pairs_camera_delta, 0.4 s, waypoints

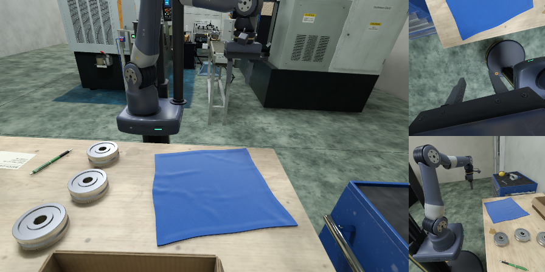R 117 -196 725, -6 86 51, -99 -1 -11, 55. Camera 1322, 6 -86 -51

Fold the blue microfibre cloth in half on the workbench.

position x=+28 y=+153 z=-9 rotation rx=+0.2 ry=-5.1 rz=-3.7 grip=-15
